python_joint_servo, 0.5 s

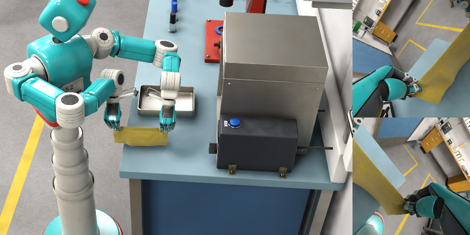R joints 95 -3 -95 111 -105 112 -22, 253 54 968, -6 13 -99, 71 -70 -14, 0, tips 10 27 83, 14 34 83, 4 33 84, -8 28 81, -18 30 72. L joints 64 58 -55 106 81 -74 -1, 356 158 969, -14 6 -99, -70 70 14, 0, tips 11 -26 83, 15 -34 83, 3 -31 84, -8 -29 81, -18 -30 72. Torso joints 382. Camera 1360 -719 2215, -55 51 -67, 67 75 2
right.servo_j([1.650, -0.056, -1.653, 1.933, -1.835, 1.948, -0.387])
right.gripper.move(0.000)
right.move_thumb(0.010, 0.027, 0.083)
right.move_index(0.014, 0.034, 0.083)
right.move_middle(0.004, 0.033, 0.084)
right.move_ring(-0.008, 0.028, 0.081)
right.move_little(-0.018, 0.030, 0.072)
left.servo_j([1.125, 1.004, -0.961, 1.857, 1.409, -1.294, -0.019])
left.gripper.move(0.000)
left.move_thumb(0.011, -0.026, 0.083)
left.move_index(0.015, -0.034, 0.083)
left.move_middle(0.003, -0.031, 0.084)
left.move_ring(-0.008, -0.029, 0.081)
left.move_little(-0.018, -0.030, 0.072)
torso.move(0.382)

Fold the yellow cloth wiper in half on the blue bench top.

right.servo_j([1.647, 0.132, -1.808, 1.940, -1.906, 1.683, -0.506])
right.move_thumb(0.013, 0.050, 0.072)
right.move_index(0.012, 0.020, 0.076)
right.move_middle(0.003, 0.025, 0.080)
left.servo_j([1.151, 0.762, -1.071, 1.604, 1.286, -1.308, -0.038])
left.move_thumb(0.012, -0.050, 0.073)
left.move_index(0.012, -0.020, 0.076)
left.move_middle(0.003, -0.023, 0.079)
left.move_ring(-0.008, -0.028, 0.081)
left.move_little(-0.017, -0.031, 0.072)
